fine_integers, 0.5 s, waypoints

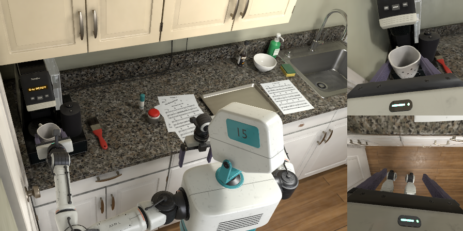R 372 -20 64, 0 0 -100, 0 -100 0, 128. L 519 600 211, 90 13 -40, 14 -99 0, 87. Base. Camera -609 543 1402, 67 -29 -69, -28 -95 12
37195,-2036,6357,31409,-14,-7,12800,51905,59961,21135,-25620,-1852,-16675,8672,0,0,0

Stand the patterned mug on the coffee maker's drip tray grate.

37180,-2059,6369,31412,-15,-5,12800,53532,60210,20985,-25586,-1847,-16682,5999,18,0,-2
